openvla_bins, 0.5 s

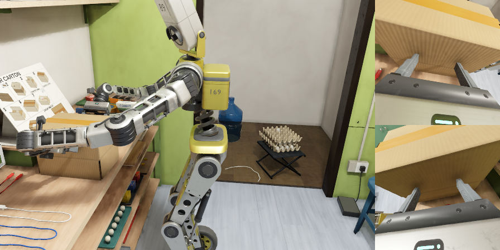R -428 3 1379, -15 81 -57, -99 -8 14, 90. L -468 88 1169, 13 18 98, 99 7 -14, 90. Base. Camera 675, 1 -92 -38

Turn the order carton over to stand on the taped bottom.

123 132 118 128 128 128 208 130 124 137 128 128 128 209 128 128 128
